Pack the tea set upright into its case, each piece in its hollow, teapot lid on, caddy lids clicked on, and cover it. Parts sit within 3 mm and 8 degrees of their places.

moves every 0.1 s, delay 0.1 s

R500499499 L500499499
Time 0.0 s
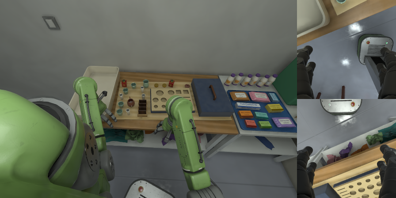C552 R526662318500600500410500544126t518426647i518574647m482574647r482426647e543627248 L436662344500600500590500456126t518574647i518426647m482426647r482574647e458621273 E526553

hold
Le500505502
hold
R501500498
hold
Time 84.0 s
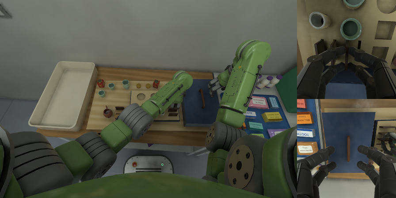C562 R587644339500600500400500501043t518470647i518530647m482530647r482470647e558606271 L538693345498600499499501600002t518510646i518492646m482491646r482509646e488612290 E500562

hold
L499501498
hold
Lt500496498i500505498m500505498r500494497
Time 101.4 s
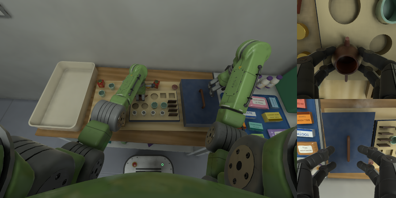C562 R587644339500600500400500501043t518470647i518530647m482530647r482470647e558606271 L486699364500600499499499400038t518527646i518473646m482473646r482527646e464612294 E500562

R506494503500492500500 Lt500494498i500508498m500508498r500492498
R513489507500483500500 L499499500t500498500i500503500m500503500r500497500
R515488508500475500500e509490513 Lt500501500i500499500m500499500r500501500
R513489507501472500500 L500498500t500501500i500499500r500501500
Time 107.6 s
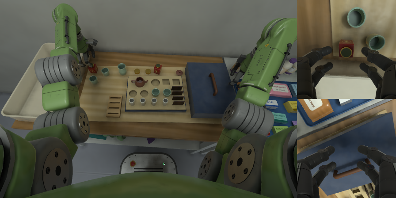C562 R604632348500600500460500409043t518470647i518530647m482530647r482470647e569592284 L413645392500600500498500400056t519536647i518464647m482464646r482537647e432582318 E500562

L499532499t500498500i500502500m500502500r500498500
L500524500t500497500i500504500m500504500r500496500
L500515498t500500501i500499501m500499501r500501501
hold
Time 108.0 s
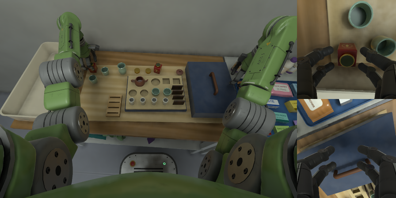C562 R604630348500600500460500409043t518470647i518530647m482530647r482470647e569590283 L413656392500600499498499400049t519533646i518468646m482468646r482532646e432586318 E500562

L500499499t500501500m500499500r500501500
hold
hold
Lt500497500i500503500m500503500r500497500
Lt500491500i500509500m500508500r500491500
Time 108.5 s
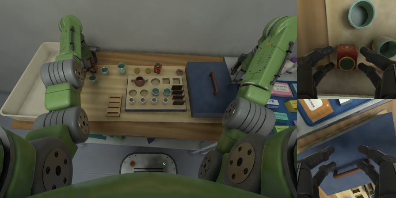C562 R604630348500600500460500409043t518470647i518530647m482530647r482470647e569590284 L413656393500600500498500400048t519532647i518468647m482468646r482532647e432586318 E500562

Lt500498500i500503499m500502500r500498500
Lt500495499i500509498m500508499r500492498
Lt500496500i500504500m500503500r500497500
Li500504500m500504500r500495500
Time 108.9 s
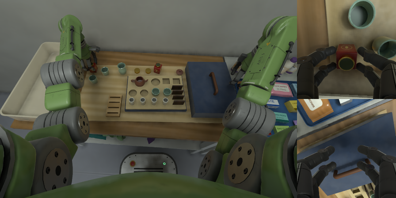C562 R604630348500600500460500409043t518470647i518530647m482530647r482470647e569590284 L413656393500600500498500400037t519527646i518474646m482473646r482527646e432586318 E500562

Lt500499500i500502500m500502500r500498500
Lt500496498i500508498m500508498r500492498
Lt500493497i500512496m500512496r500489496
L500497499m500512497r500489497
L500491498i500511497e500501500
L500477498e500500498
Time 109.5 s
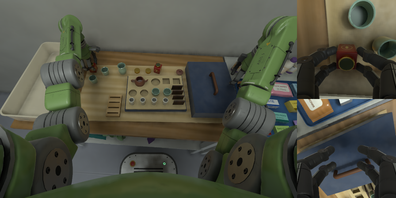C562 R604630348500600500460500409043t518470647i518530647m482530647r482470647e569590284 L413656393500600500498500400035t519526646i518475646m482474646r482526646e432586318 E500562

Re501500502 L502465497e501498499
L513459495500501500500e507494498
L528464492500503500500
L542478489500508500500
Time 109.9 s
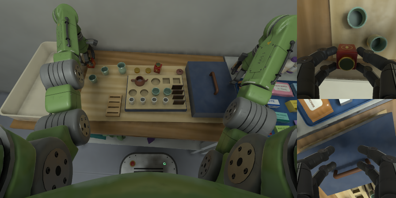C562 R604630348500600500460500409043t518470647i518530647m482530647r482470647e569590284 L416642391500600501497501400035t519526646i518475646m482474646r482526646e435585315 E500562

L553492486499513500500
L557498485499520500500
L557499485499525499500
L557500485499528499500
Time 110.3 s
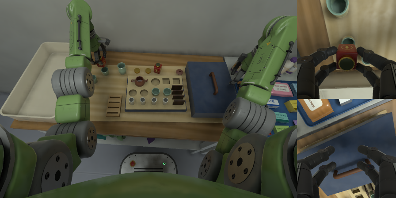C562 R604630348500600500460500409043t518470647i518530647m482530647r482470647e569590284 L437638386499600501475501403035t519526646i518475646m482474646r482526646e445588309 E500562

L557500485499529500500
L558500485499530500500
L558499485499530499500
L557499485499529499500
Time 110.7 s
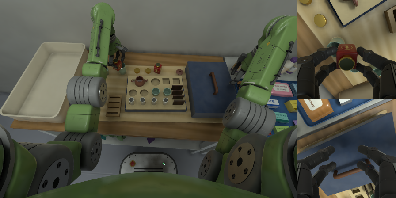C562 R604630349500600500460500409043t518470647i518530647m482530647r482470647e569590284 L461638381500600501438500422035t519526646i518475646m482474646r482526646e456590304 E500562

L556499484499529500500
L556500484499529500500
L556500485500529499500
L555500486500529499500
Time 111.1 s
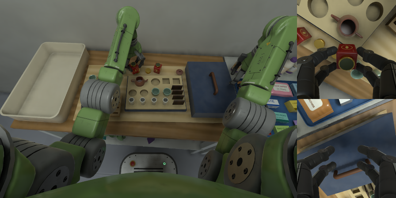C562 R604630349500600500460500409043t518470647i518530647m482530647r482470647e568590284 L485638375499600500411499454035t519526646i518475646m482474646r482526646e466591302 E500562

L555501486500528499500
Re500499501 L555500486500524499500e527502501
L555500486500520499500
L550505487500513500500
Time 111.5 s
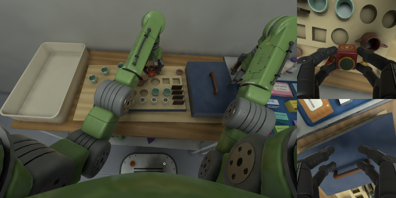C562 R604630349500600500460500409043t518470647i518530647m482530647r482470647e568589284 L509638369500600500400500491035t519526646i518475646m482474646r482526646e477591301 E500562

L543512488500507500500
L526519492
L509520496
L499513499
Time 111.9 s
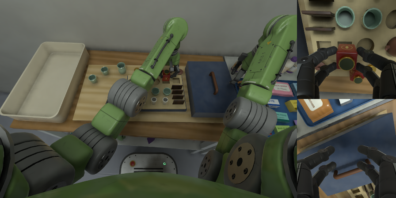C562 R604630349500600500460500409043t518470647i518530647m482530647r482470647e568589284 L523644366499600499400499501035t519526646i518475646m482474646r482526646e483593301 E500562

L498504499
hold
hold
hold
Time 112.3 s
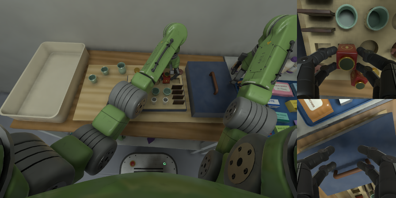C562 R604630349500600500460500409043t518470647i518530647m482530647r482470647e568589284 L524646366500600500400500500035t519526646i518475646m482474646r482526646e483594301 E500562

hold
L498499499
L497499499
hold
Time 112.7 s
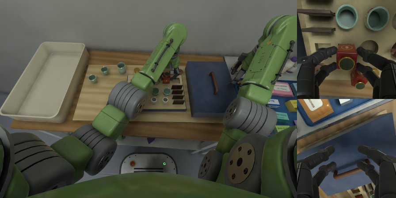C562 R604630349500600500460500409043t518470647i518530647m482530647r482470647e568589284 L523647366500600500400500500035t519526646i518475646m482474646r482526646e483594301 E500562

hold
hold
L501499500501499499500
L502499501502499500500
L502499500
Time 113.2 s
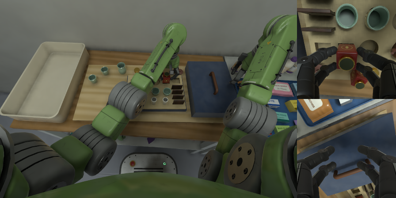C562 R604630349500600500460500409043t518470647i518530647m482530647r482470647e568589284 L524647366500600501400500499035t519526646i518475646m482474646r482526646e483594301 E500562

L501500499501500500500
hold
hold
hold
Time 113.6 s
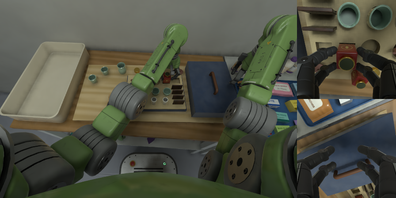C562 R604630349500600500460500409043t518470647i518530647m482530647r482470647e568589284 L524647366500600502400500499035t519526646i518475646m482474646r482526646e483595300 E500562

L498499499
L498500499
L499504499
L499508498
L499511498
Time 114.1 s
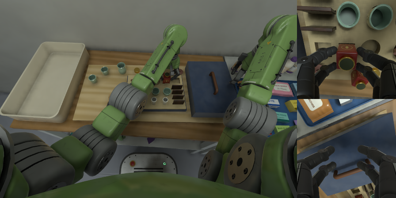C562 R604630349500600500460500409043t518470647i518530647m482530647r482470647e568589284 L524649366500600502400500499035t519526646i518475646m482474646r482526646e483596300 E500562

L499511499
L499507499
hold
L499499499501500499500
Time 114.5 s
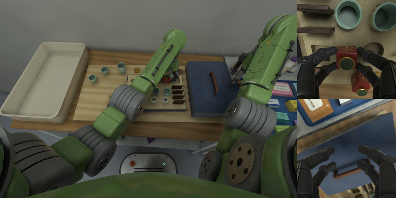C562 R604630349500600500460500409043t518470647i518530647m482530647r482470647e568589284 L524652366500600502400500499035t519526646i518475646m482474646r482526646e483597300 E500562

hold
hold
Lt500495499i500508498m500508498r500492498
L499498499t500498500i500503500m500503500r500497500
Lt500501500i500499500m500499500r500501500
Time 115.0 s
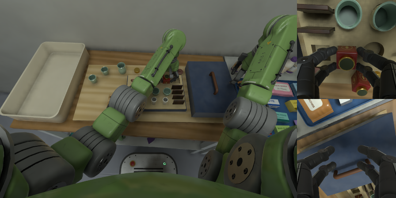C562 R604630349500600500460500409043t518470647i518530647m482530647r482470647e568589284 L524652366501600502400501499036t519527646i518475646m482474646r482526646e482598300 E500562

L499497499t500501500i500499500m500499500r500501500
L499497499t500502500i500498500m500498500r500502500
L499494499t500502500i500498500m500498500r500502500
L498484499t500503500i500497500m500497500r500503500
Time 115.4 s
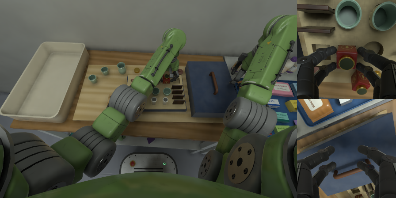C562 R604630349500600500460500409043t518470647i518530647m482530647r482470647e568589284 L524651366501600502400501499040t519529646i518472646m482472647r482528647e482597300 E500562

L495474500t500502500
L480474503i500497500m500498500r500502500
L464482505
L452492508499500500500t500501500m500499500r500501500
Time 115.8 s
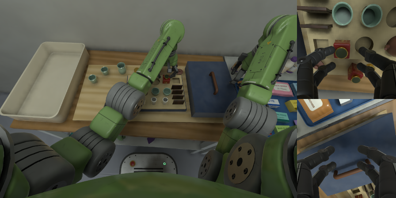C562 R604630349500600500460500409043t518470647i518530647m482530647r482470647e568589284 L516642368501600503400501499045t519531646i518469646m482470647r482531647e478594300 E500562

L448498510
L446500511
L447500512
L447501511
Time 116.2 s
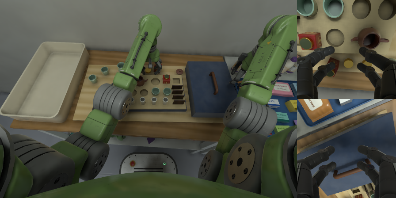C562 R604630349500600500460500409043t518470647i518530647m482530647r482470647e568589284 L495641373501600502400501500046t519531646i518469646m482469647r482531647e469595300 E500562

L447501511499500501500
L447501511
L447500511
L448501510
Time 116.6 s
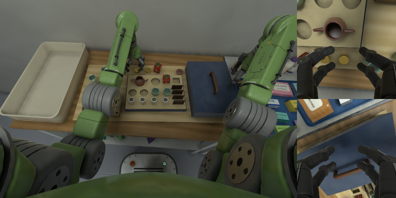C562 R604630349500600500460500409043t518470647i518530647m482530647r482470647e568589284 L470642378501600501400501500046t519532646i518469646m482469647r482531647e459596303 E500562

L448500510500501500500
L448500510
L447500509
L447501510
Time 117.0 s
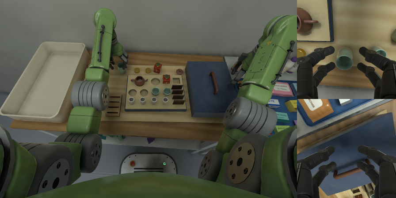C562 R604630349500600500460500409043t518470647i518530647m482530647r482470647e569589284 L451642382501600500400501501046t519532646i518469646m482469647r482531647e450595306 E500562

L449501510
L457500509
L467500507
L482499503
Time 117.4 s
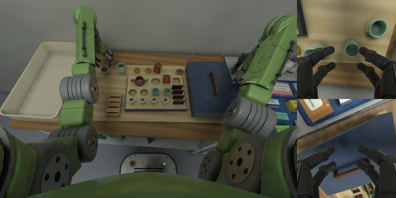C562 R604630348500600500460500409043t518470647i518530647m482530647r482470647e569589283 L432643387501600500400501501047t519532646i518469646m482469647r482531647e442593310 E500562

L493499500
hold
hold
hold
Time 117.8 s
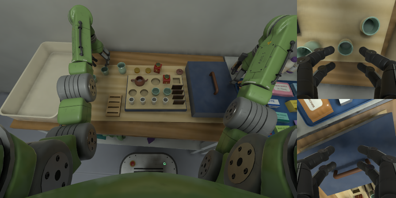C562 R604630348500600500460500409043t518470647i518530647m482530647r482470647e569589284 L432643387501600501400501501047t519532646i518469646m482469647r482531647e441593311 E500562

hold
L501499499
hold
hold
hold
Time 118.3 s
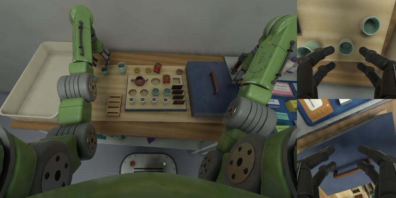C562 R604630348500600500460500409043t518470647i518530647m482530647r482470647e569589284 L432643387501600501400501501047t519532646i518469646m482469647r482531647e441593311 E500562

L500510499
L501521499
L501529498499500500500
L500530499
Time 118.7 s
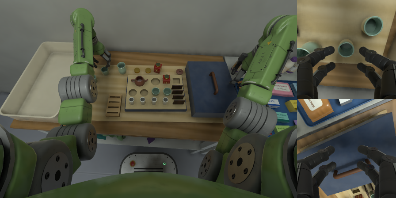C562 R604630349500600500460500409043t518470647i518530647m482530647r482470647e569589284 L432649387501600500400501501047t519532646i518469646m482469647r482531647e442597311 E500562

L500526499
L500518499
L500509498
L500503498
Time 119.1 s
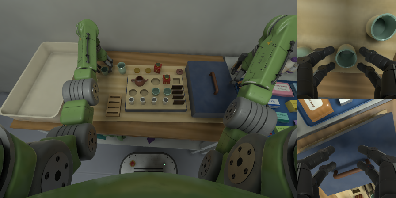C562 R604630348500600500460500409043t518470647i518530647m482530647r482470647e569589283 L432659387501600499400501501047t519532646i518469646m482469647r482531647e442601310 E500562

hold
hold
Lt500495500i500505500m500505500r500494500
Lt500489500i500511500m500511500r500489500
Lt500488500i500512500m500512500r500488500
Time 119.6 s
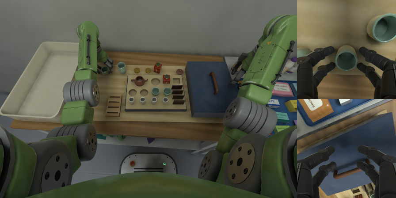C562 R604630348500600500460500409043t518470647i518530647m482530647r482470647e569589284 L432659387501600500400501501042t519529646i518471646m482471647r482529647e442601310 E500562

Lt500499500i500502500m500502500r500498500
Lt500495499i500507498m500508498r500492498
Lt500495498i500508497m500509497r500491497
L500498499i500508498m500509498
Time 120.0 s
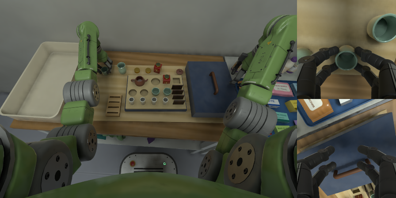C562 R604630348500600500460500409043t518470647i518530647m482530647r482470647e569589284 L432659387501600500400501501026t519522646i518479646m482479646r482521646e442601310 E500562

L500495499m500507498
L500485499t500497499i500505499m500505498r500494498
L500472499i500504499m500504499r500495499
L504463495
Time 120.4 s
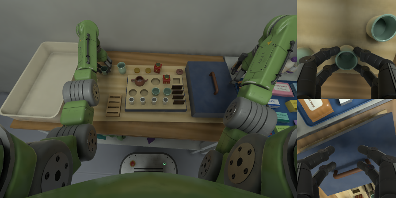C562 R604630348500600500460500409043t518470647i518530647m482530647r482470647e569589283 L432655387501600500400501501024t519520646i518480646m482480646r482520646e442598310 E500562

L511461489i500505499m500505499
L521469480i500506498m500506498r500493498
L531483470t500496499i500507498m500507498r500492498
L538494463m500508498
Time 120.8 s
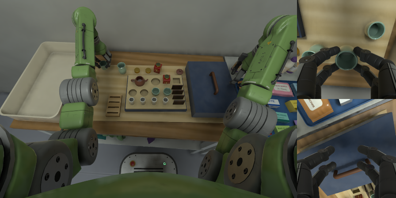C562 R604630348500600500460500409043t518470647i518530647m482530647r482470647e569589284 L439641381500600501400500501024t519520646i518480646m482480646r482520646e446595303 E500562

L541498462
L542499462m500507498
L541501462r500492497
L541501462
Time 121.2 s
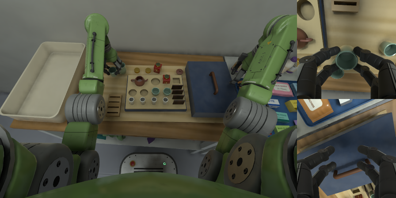C562 R604630349500600500460500409043t518470647i518530647m482530647r482470647e569589284 L458640364500600501400500500024t519520646i518480646m482480646r482520646e452598289 E500562

L542501462
L540505463
L535512467
L525518477
